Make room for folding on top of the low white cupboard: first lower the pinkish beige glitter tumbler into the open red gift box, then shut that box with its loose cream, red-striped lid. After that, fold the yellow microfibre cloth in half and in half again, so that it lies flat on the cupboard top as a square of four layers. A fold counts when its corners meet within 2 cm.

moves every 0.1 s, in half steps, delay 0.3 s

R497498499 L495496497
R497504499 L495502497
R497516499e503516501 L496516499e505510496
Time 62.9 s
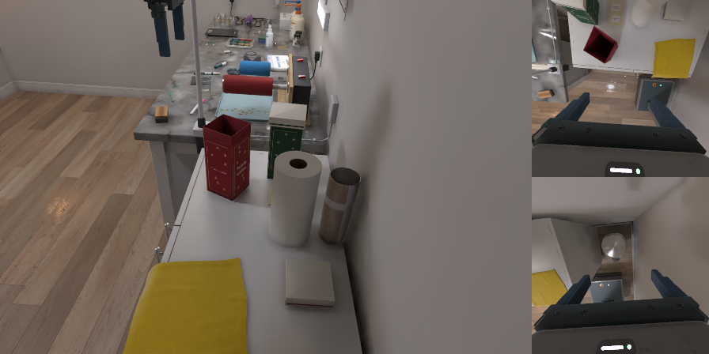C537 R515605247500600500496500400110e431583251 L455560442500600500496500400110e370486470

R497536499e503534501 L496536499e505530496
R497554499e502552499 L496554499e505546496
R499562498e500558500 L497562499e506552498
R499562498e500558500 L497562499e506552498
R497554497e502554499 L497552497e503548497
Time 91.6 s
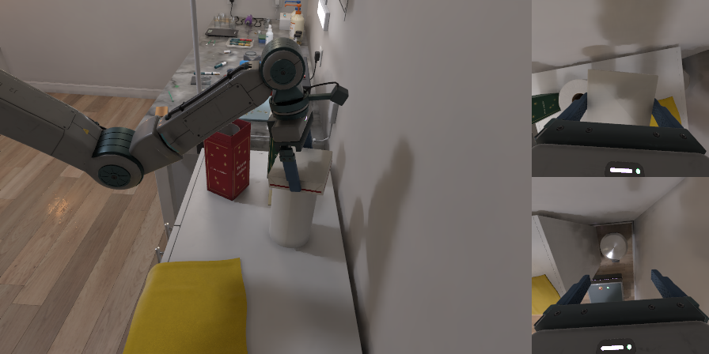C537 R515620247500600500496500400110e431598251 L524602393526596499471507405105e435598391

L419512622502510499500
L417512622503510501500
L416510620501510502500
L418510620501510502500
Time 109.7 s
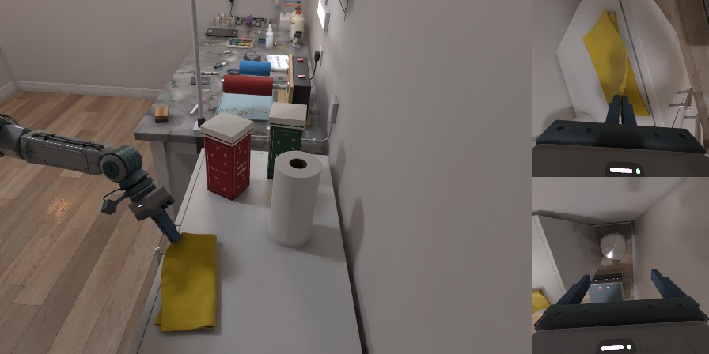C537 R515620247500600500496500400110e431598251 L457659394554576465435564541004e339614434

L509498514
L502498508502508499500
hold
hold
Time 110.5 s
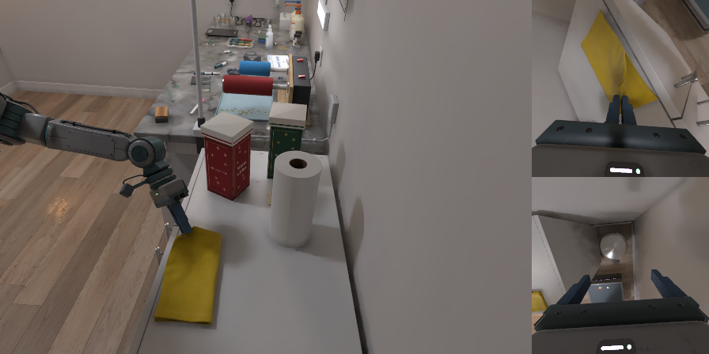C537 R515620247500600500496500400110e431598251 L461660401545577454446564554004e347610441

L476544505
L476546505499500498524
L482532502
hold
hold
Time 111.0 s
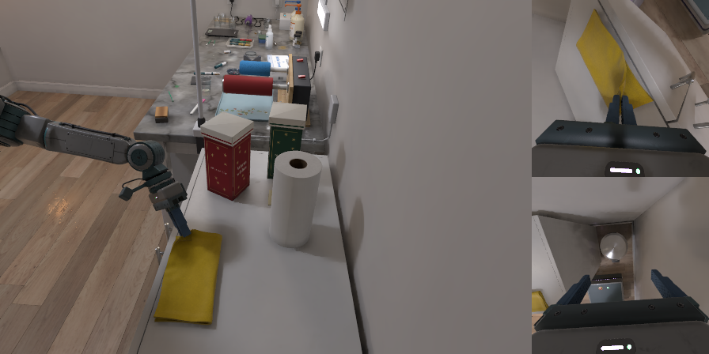C537 R515620247500600500496500400110e431598251 L460664402545577454446564554004e345611440

hold
hold
L487480510
L476462522
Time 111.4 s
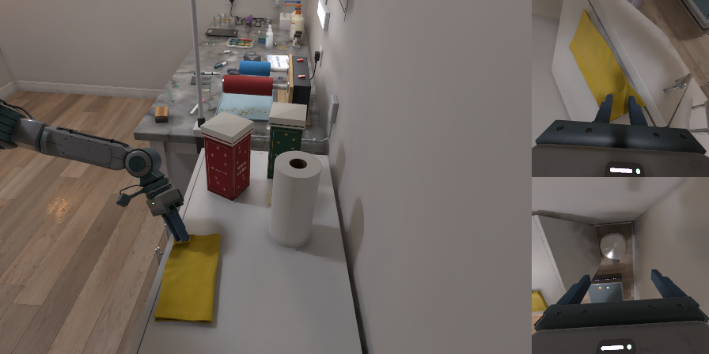C537 R515620247500600500496500400110e431598251 L458668402546576454446565554027e344612438

L465442534501500502500
L460434533499496503500
L471442515496484508500
L486460494495470510500
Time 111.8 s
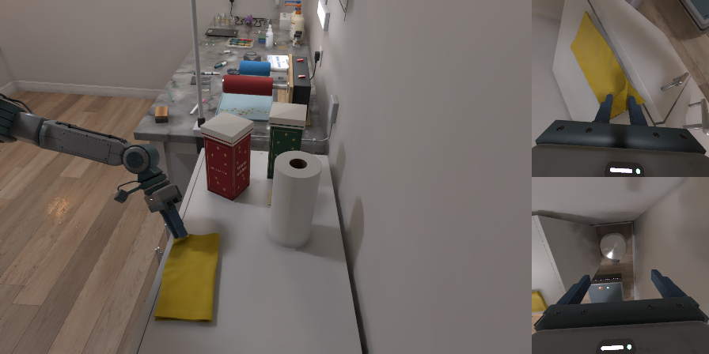C537 R516620247499600500496500400110e431598251 L456665404546576454446565554028e342609441

L500478475494460514500
L508490466493456517500
L511494461493454517500
L511496461493452517500
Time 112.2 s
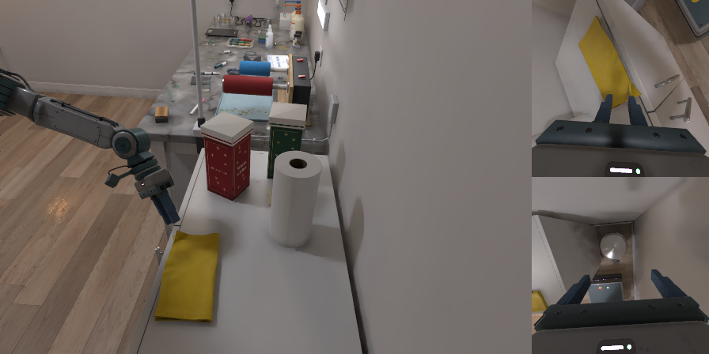C537 R515620248500600500496500400110e431598251 L452657407547577457439563547028e340596453

L511496461493452517500
L511498461493452517500
L511498461493452517500
L511498461493452519500
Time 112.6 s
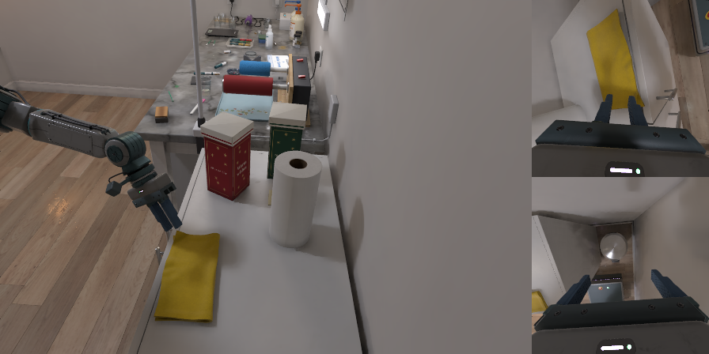C537 R515620247500600500496500400110e431598251 L454657401549580467423558527028e339604446

L511496461493454519500
L511496461493454519500
L509498462495454516500
L508498460495452516500
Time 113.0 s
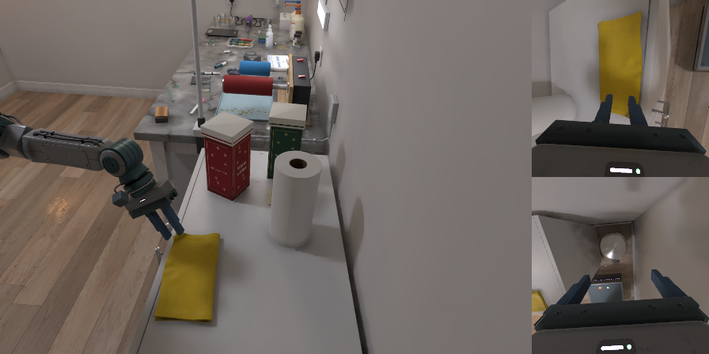C537 R515620247500600500496500400110e431598251 L456657395549584476414551503028e341615433

L508498460495452516500
L508498460493452517500
L508498460493454519500
L506498460493454519500
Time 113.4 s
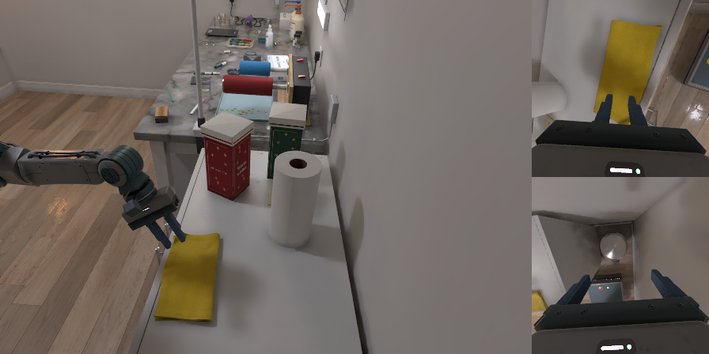C537 R515620247500600500496500400110e431598251 L458657389546588485412542478028e345625418

L506498460493454519500
L506498460493452517500
L506498460493452517500
L508498460493452517503
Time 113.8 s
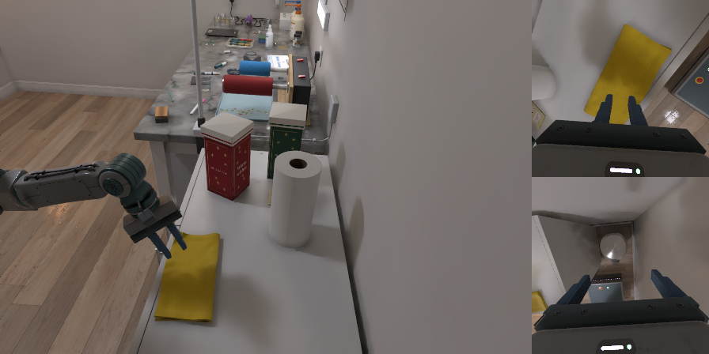C537 R515620247500600500496500400110e431598251 L459657383539592493417532454028e351632401

L508498458493454517500
L508498458493454519505
L506496458493454519500
L506498458493454519508
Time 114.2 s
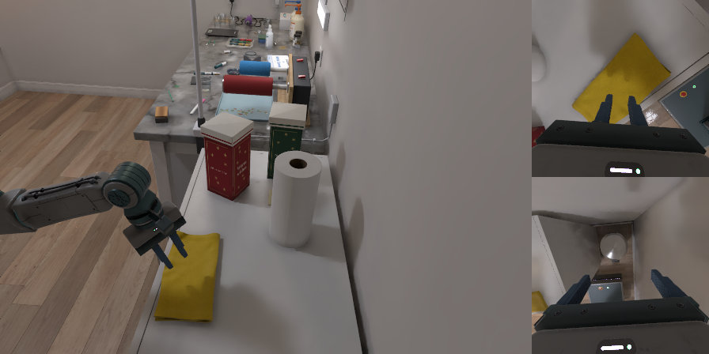C537 R515620247500600500496500400110e431598251 L461657376532595498430522432028e357635386

L506496458493452517500
L506498458493452517500
L506496458493452517500
L506496458493454517500
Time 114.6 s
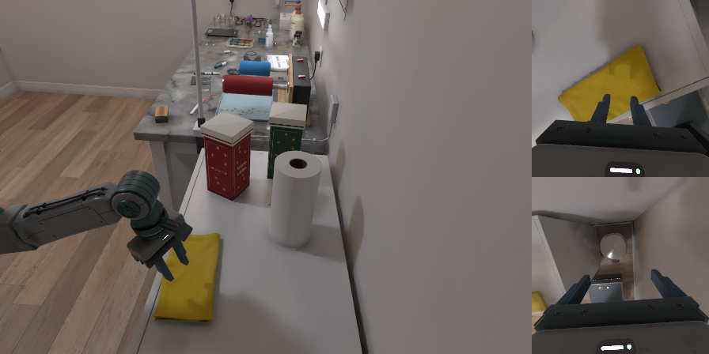C537 R515620247500600500496500400110e431598251 L462657369522598502448513416036e364635373

L506496458493454517500
L506496458493456517505
L505498463495460516500
L503498470495466512500
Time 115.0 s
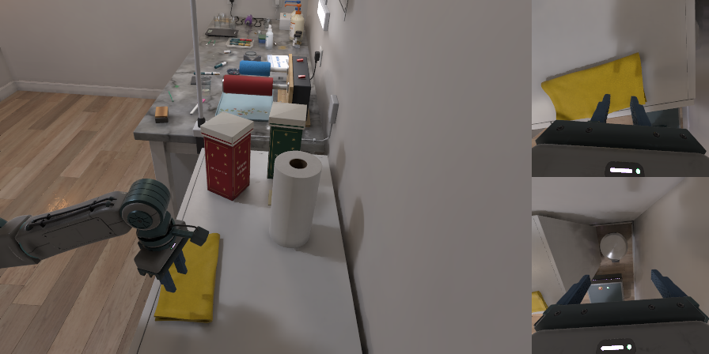C537 R515620247500600500496500400110e431598251 L463657363512599502471505404036e371634364

L502498479497476509500
L500496485497484505500
L501496489497490505497
L500498492499492503500
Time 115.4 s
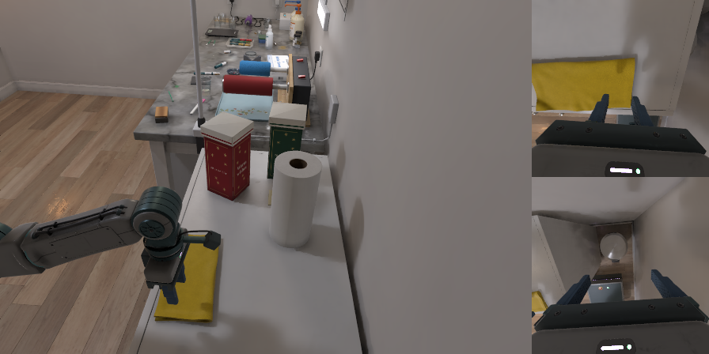C537 R515620247500600500496500400110e431598251 L464657357503600501492501400041e377632358

L498498494499494503500
hold
hold
hold
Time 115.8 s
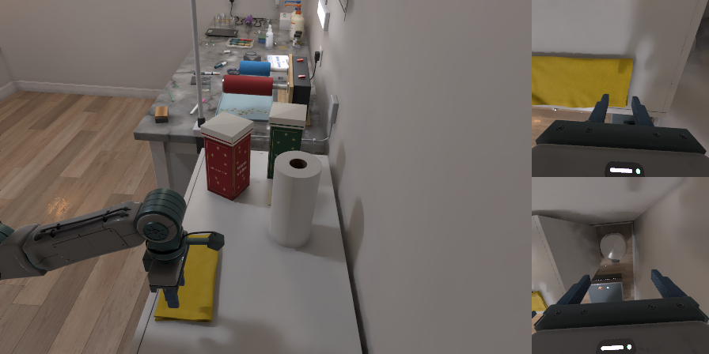C537 R515620247500600500496500400110e431598251 L465657355501600500499500400041e379632356

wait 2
L504518507500498500500
L510538513502496499500
L515560521502494499500
L515568522502492499500
L512564517
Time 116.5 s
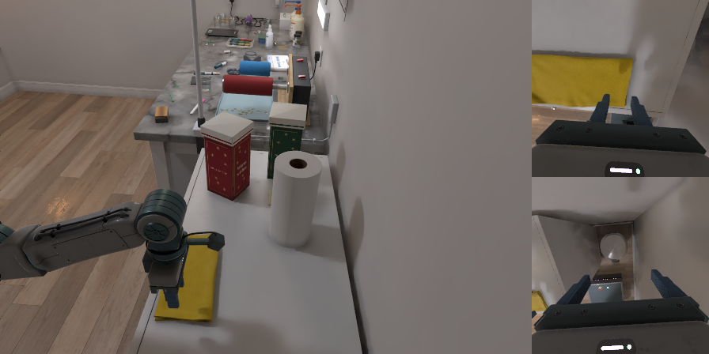C537 R515620247500600500496500400110e431598251 L465657355500600499500499400038e379632356

L505554511
L501534504
hold
hold
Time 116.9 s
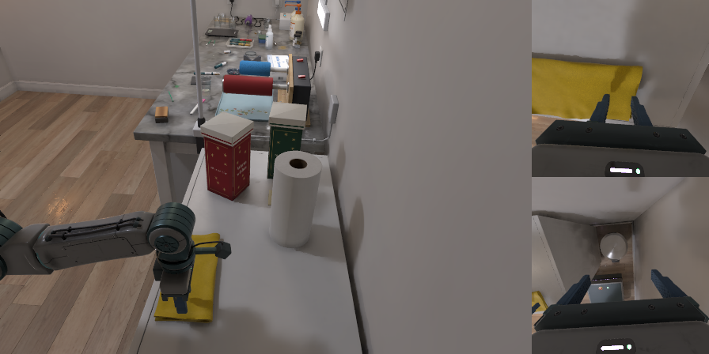C537 R515620247500600500496500400110e431598251 L467667358500600501504501400038e379632361

hold
hold
hold
hold
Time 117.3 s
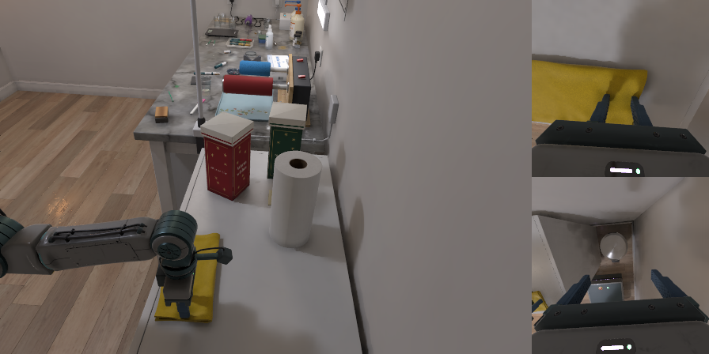C537 R515620247500600500496500400110e431598251 L468671358501600501504501400038e378633362

L498504501
L498504501500500500490
L498504501500500500490
L498504501500500500490
hold
L498504501500500500490
L498504501500500500490
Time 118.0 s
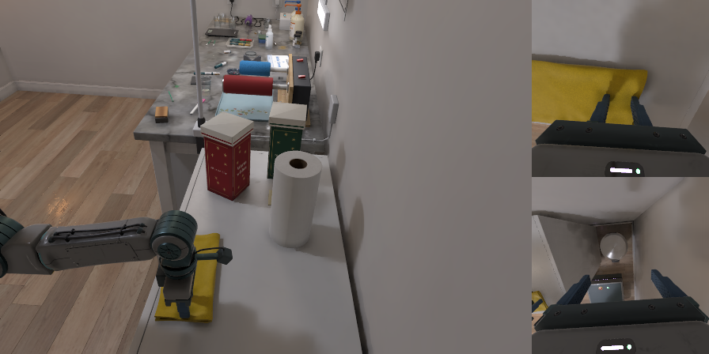C537 R515620247500600500496500400110e431598251 L468671358501600500504500400032e378633362

L496504501500500500491
L496504501500500500491
L496504501501500502491
L498504501501500502493
L498504501501500502495
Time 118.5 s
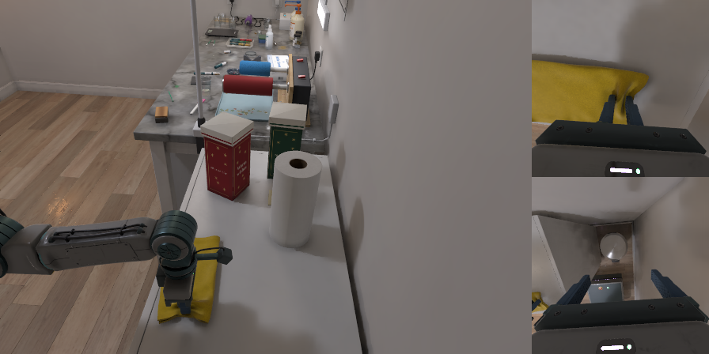C537 R515620247500600500496500400110e431598251 L468671358501600500504500400018e378633362

L499504503500500500495
L497504503500500500495
hold
hold
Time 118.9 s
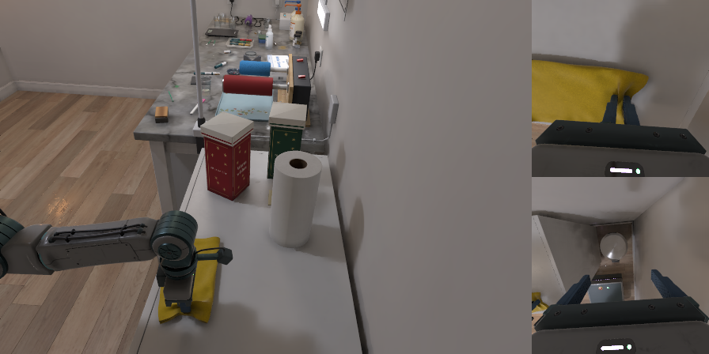C537 R515620247500600500496500400110e431598251 L468671358500600501504500400011e378633362

hold
L496490508492500500500
L496474514484500501500
L496460522477500501500
L498450526473502500500
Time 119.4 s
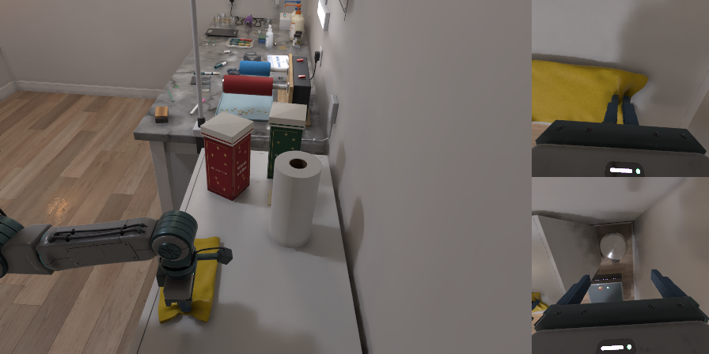C537 R515620247500600500496500400110e431598251 L468671358501600500504500400008e378633362

L497448530470502499500
L497450532468502499500
L496456535468500499500
L497460539468500499500
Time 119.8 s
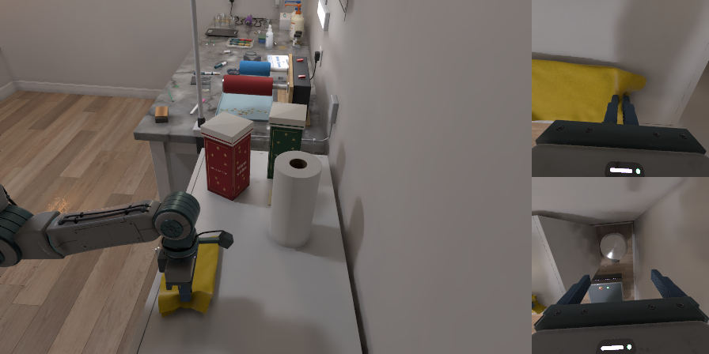C537 R516620247500600500496500400110e431598251 L468666362500599488504488401008e379633370

L496466541468500499500
L495470545468500499500
L495476545468500499500
L496480547468500497500
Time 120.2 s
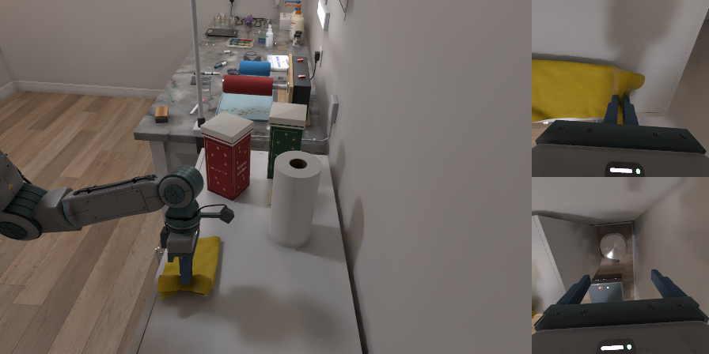C537 R515620247500600500496500400110e431598251 L467659367501596472504472404008e380632386

L495486545468500499500
L496490547468500499500
L496496547468500499500
L497504549468500499500
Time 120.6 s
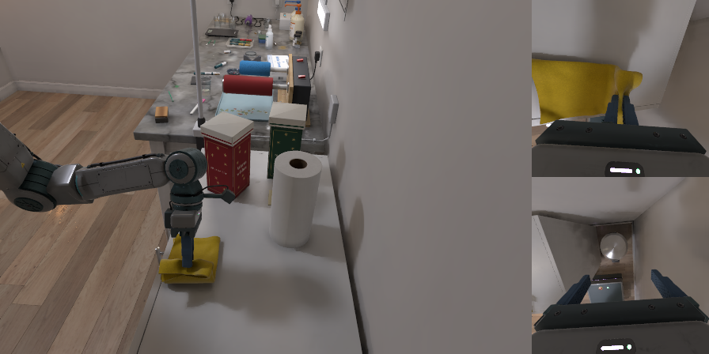C537 R515620247500600500496500400110e431598251 L467656375501590455503455411008e379629404

L497508545472498498500
L497508539477498499500
L498504526485498498500
hold
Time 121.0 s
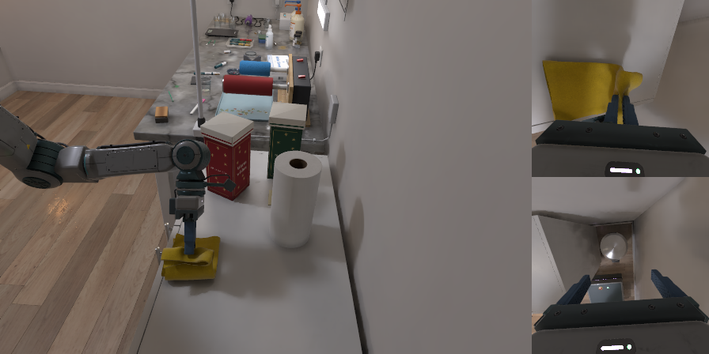C537 R515620247500600500496500400110e431598251 L467656382501580441503441420008e376624418

L499498503497500499500
hold
hold
hold
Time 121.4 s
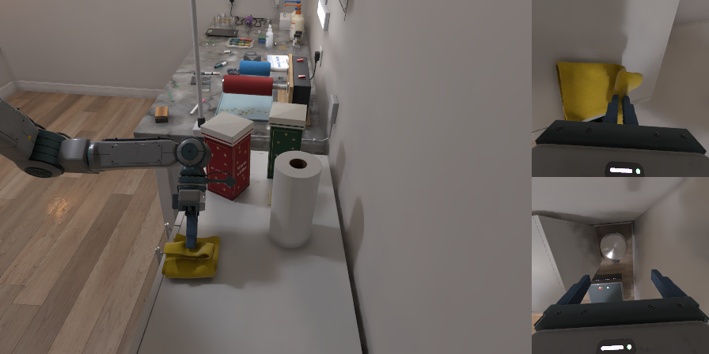C537 R515620248500600500496500400110e431598251 L466657387503575434503434425007e374621424

hold
hold
L497496497
hold
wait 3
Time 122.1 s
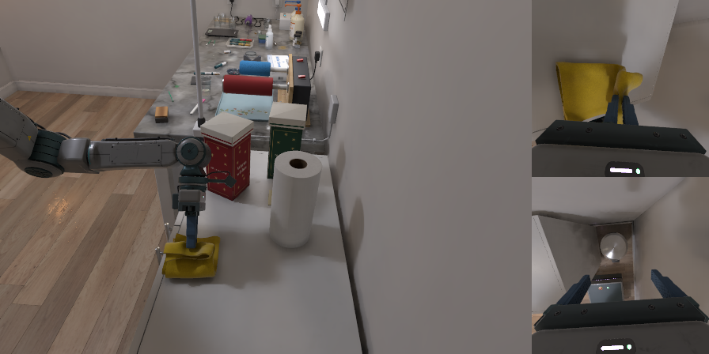C537 R515620247500600500496500400110e431598251 L467657387503575434503434425007e374621424

L498502515494500500500
L497510530489500499500
L497524543487500500500
L494536542
L495544531
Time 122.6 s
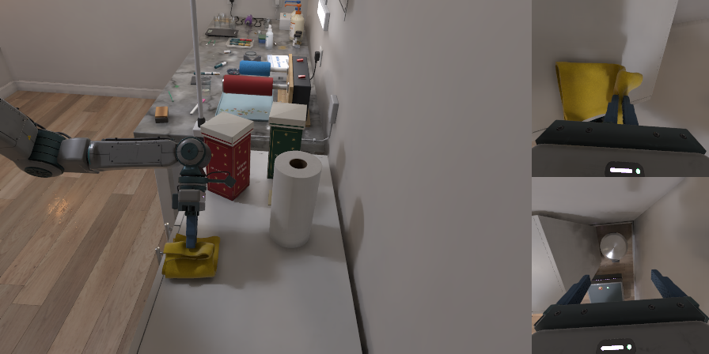C537 R515620247500600500496500400110e431598251 L466657387503574433503433426007e374621424

L497546518
L498534507
hold
hold
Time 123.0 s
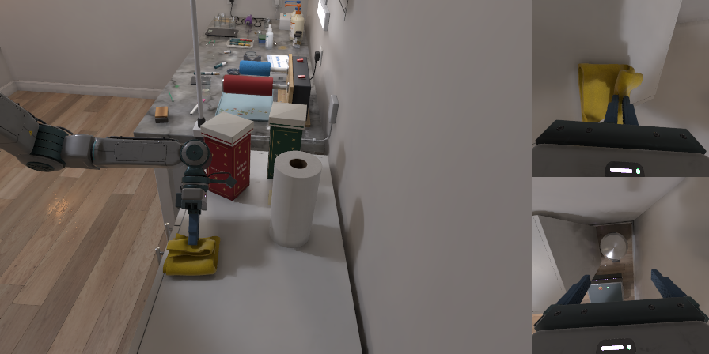C537 R515620248500600500496500400110e431598251 L466663394503571429503429429007e374619427

hold
hold
L497498499500500500519
hold
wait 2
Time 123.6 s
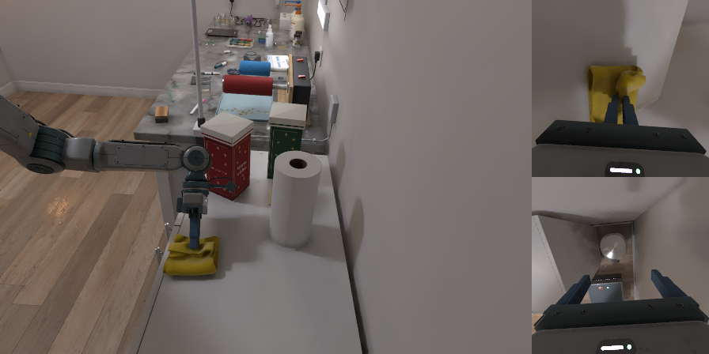C537 R515620247500600500496500400110e431598251 L466666394503571429503429429007e374620426

hold
hold
hold
hold
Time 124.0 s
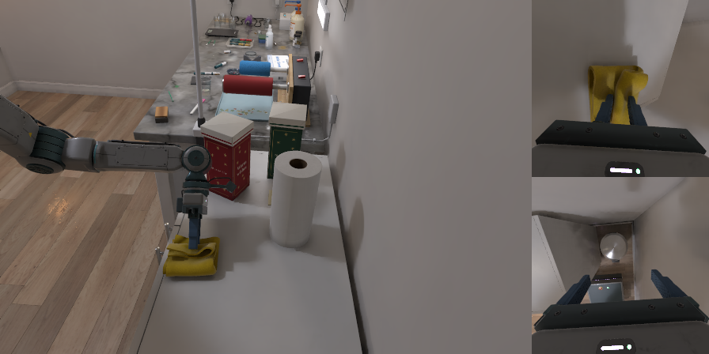C537 R515620247500600500496500400110e431598251 L466667394503571429503429429026e374620426

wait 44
L498482513506500500500
L498466528513498500503
L497446543523498499500
L497434549529500499526
L497424543535500499500
L497416532540500500540
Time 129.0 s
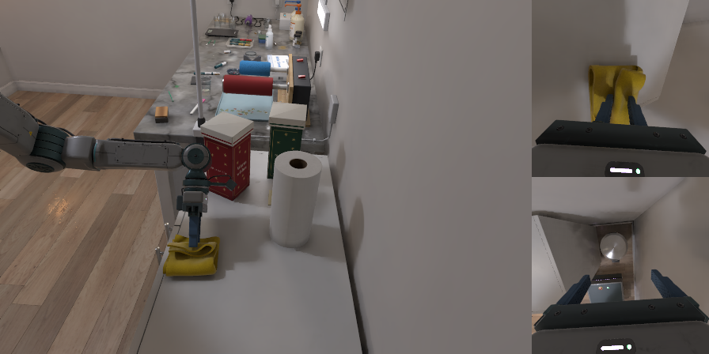C537 R515620247500600500496500400110e431598251 L466665396503572431503431428026e374619428

L498414520542500501500
L498412513544500501519
L499416511542500501500
L499424509539500503507
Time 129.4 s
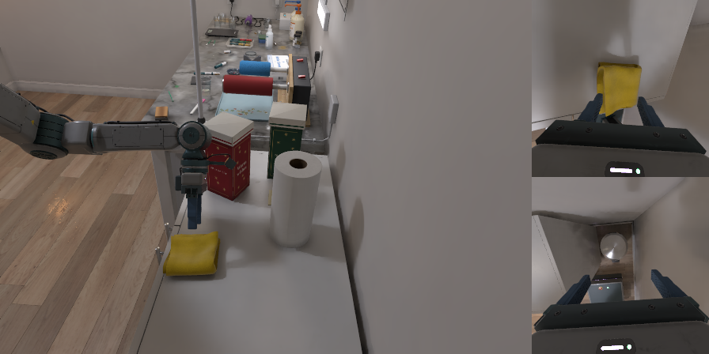C537 R515620248500600500496500400110e431598251 L466654403503584445503445417073e373614435

L498440507530500501500
L497454505521500502500
L497472503513500500500
hold
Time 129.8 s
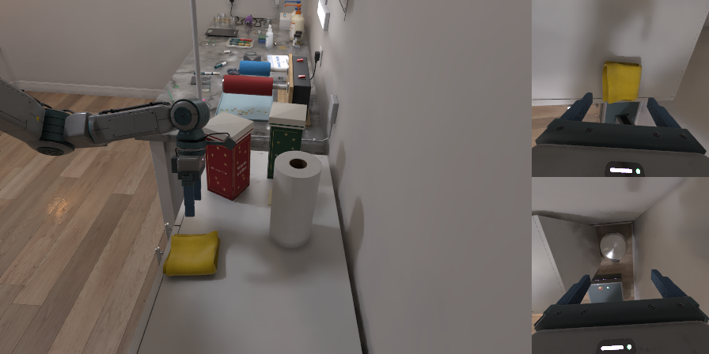C537 R515620247500600500496500400110e431598251 L466641406502594466504466406099e377613435

hold
hold
hold
hold
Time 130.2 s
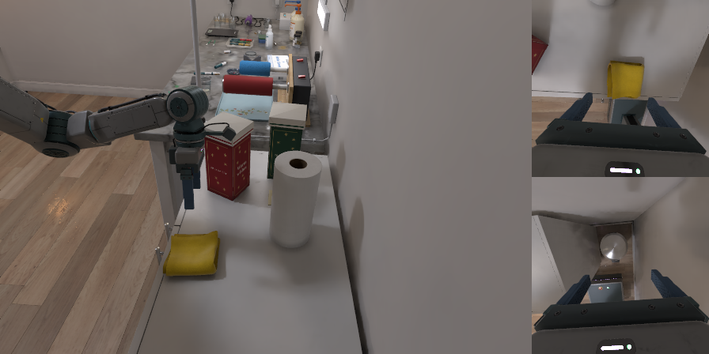C537 R515620247500600500496500400110e431598251 L466635406502597475504475403099e380613434

hold
hold
hold
hold
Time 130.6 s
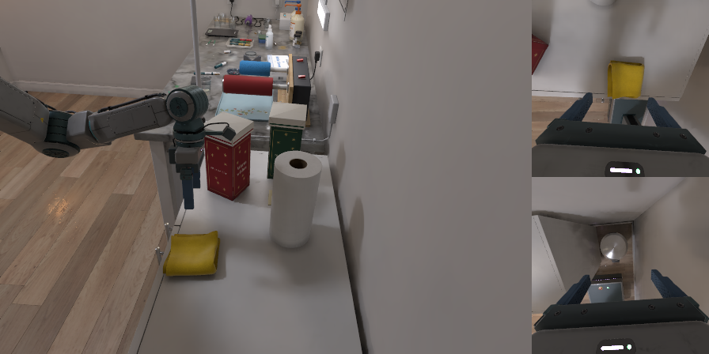C537 R515620247500600500496500400110e431598251 L466635406502597475504475403099e381613434

hold
hold
hold
hold
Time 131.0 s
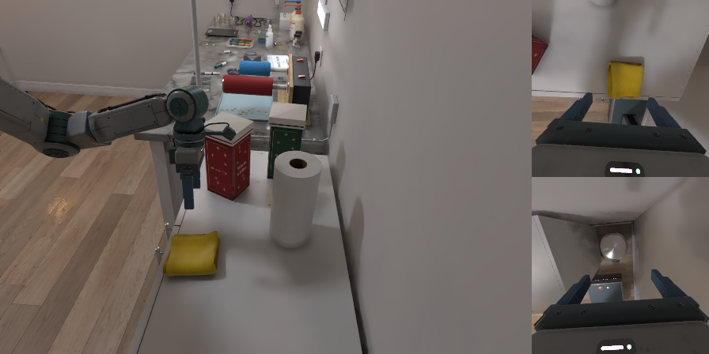C537 R515620247500600500496500400110e431598251 L466635406502597475504475403099e381613434

done
